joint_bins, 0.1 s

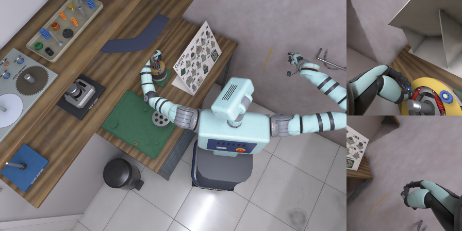R joints 44 109 -26 132 88 -59 71, 440 -317 1163, 26 2 -97, 96 8 26, 0, tips 28 65 80, 24 92 102, 4 34 54. L joints 34 52 7 66 97 -95 -13, 542 485 956, 0 0 -100, -86 51 0, 6, tips 13 -30 104, 20 -48 106, 5 -50 106. Torso joints 288. Base. Camera -359 153 2351, 33 12 -93, 12 -99 -8

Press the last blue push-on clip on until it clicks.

128 128 128 128 128 127 128 0 128 128 128 128 128 128 128 128 128 128 128 128 128 128 128 128 0 128 128 128 128 129 128 128 128 128 128 128 128 128
